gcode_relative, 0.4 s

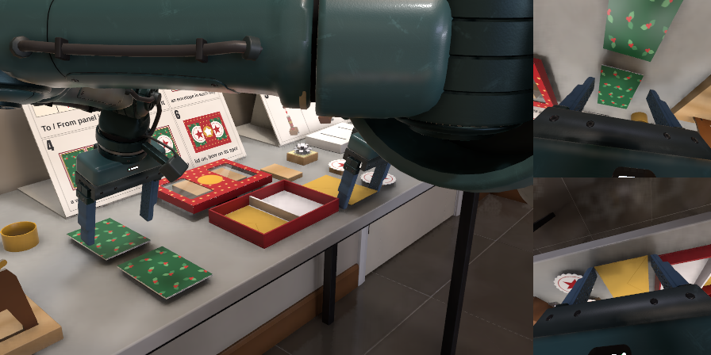R 398 -213 18, 27 1 -96, 1 100 1, 91. L 547 180 52, 26 1 -96, -3 100 0, 88. Base. Camera -86 539 398, 64 -67 -37, -73 -69 -1

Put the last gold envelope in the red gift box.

T1 G91 G1 X0.0 Y0.1 Z-0.2 A0.0 B0.0 C0.0 S85.3
